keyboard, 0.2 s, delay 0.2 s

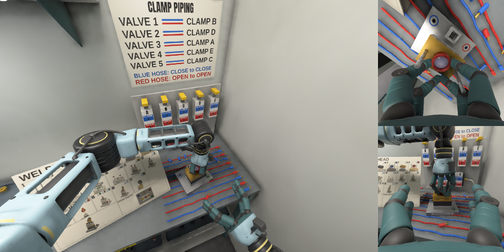R 112 462 204, -51 -7 86, 86 0 51, 112, tips 19 -66 131, 19 66 131, -19 66 131, -19 -66 131. L 48 517 341, 2 100 3, 40 -3 92, 28, tips 19 22 131, 19 -22 130, -19 -6 131, -19 4 131. Base. Camera 1474, 0 62 78, 100 0 0

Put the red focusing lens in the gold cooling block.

L> d1 f1 z4 thumb 0 9 2 index 0 -11 2 middle 0 -11 4 ring 0 11 4
